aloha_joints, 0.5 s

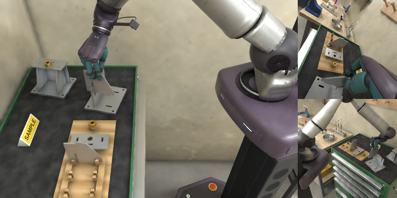R joints 32 53 -34 87 -109 -78 40, 445 -318 152, 9 2 -100, 69 72 7, 0, tips 15 38 124, 25 50 126, 7 54 125, -10 43 56, -22 41 51. Torso joints 902. Base. Camera 540 406 720, -26 -68 -69, -94 35 0
[0.550, 0.920, -0.598, 1.514, -1.907, -1.359, 0.690, 0.00, 0.015, 0.038, 0.124, 0.025, 0.050, 0.126, 0.007, 0.054, 0.125, -0.010, 0.043, 0.056, -0.022, 0.041, 0.051, 0.902, 0.000, 0.000, 0.000]

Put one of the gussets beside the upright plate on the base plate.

[0.555, 0.942, -0.589, 1.516, -1.893, -1.344, 0.669, 0.00, 0.025, 0.079, 0.101, 0.017, 0.030, 0.116, 0.005, 0.037, 0.115, -0.011, 0.042, 0.056, -0.021, 0.041, 0.051, 0.902, 0.000, 0.000, 0.000]
